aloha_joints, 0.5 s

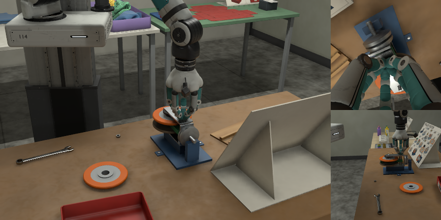R joints -54 47 92 0 42 -160, 403 467 131, -1 -1 -100, -84 -55 1, 0, tips 0 -9 144, 8 -2 146, 4 7 145, -6 6 145, -9 -3 146. Torso joints 861. Camera 1439 381 664, -89 3 -45, 3 100 1
[-0.935, 0.814, 1.609, 0.001, 0.728, -2.788, 0.00, 0.000, -0.009, 0.144, 0.008, -0.002, 0.146, 0.004, 0.007, 0.145, -0.006, 0.006, 0.145, -0.009, -0.003, 0.146, 0.861]

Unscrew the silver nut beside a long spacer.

[-0.935, 0.814, 1.609, 0.001, 0.726, -2.788, 0.21, 0.000, -0.024, 0.147, 0.023, -0.007, 0.147, 0.014, 0.020, 0.146, -0.013, 0.019, 0.147, -0.024, -0.007, 0.147, 0.861]
